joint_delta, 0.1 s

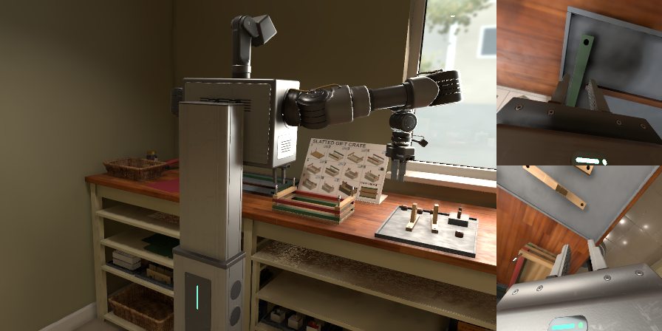R joints 117 64 -121 114 -79 8 2, 435 -455 209, 0 0 -100, -70 -71 0, 33. L joints 86 -1 -126 34 -60 29 134, 677 154 60, 0 -7 -100, 1 100 -7, 35. Torso joints 878. Base. Camera -1060 -709 515, 84 51 -19, 52 -85 3

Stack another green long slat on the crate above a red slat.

R500500500500500500501500 L493497498494505500500500 B500500500
